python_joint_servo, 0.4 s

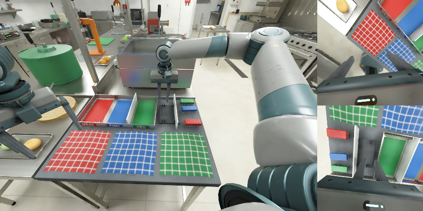R joints 110 47 -112 102 102 -80 79, 608 -289 114, 0 0 -100, 45 89 0, 30. L joints 95 40 -74 123 -76 104 -73, 481 171 193, 0 0 -100, 38 -92 0, 128. Torso joints 689. Base. Camera 132 -36 542, 68 -32 -66, -42 -91 0
right.servo_j([1.927, 0.816, -1.951, 1.779, 1.781, -1.404, 1.372])
right.gripper.move(0.030)
left.servo_j([1.665, 0.700, -1.292, 2.142, -1.326, 1.814, -1.268])
left.gripper.move(0.128)
torso.move(0.689)
base.move(0.000, 0.000, 0.000)

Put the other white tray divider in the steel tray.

right.servo_j([1.929, 0.974, -1.968, 1.865, 1.732, -1.417, 1.307])
left.servo_j([1.665, 0.700, -1.293, 2.140, -1.327, 1.815, -1.270])
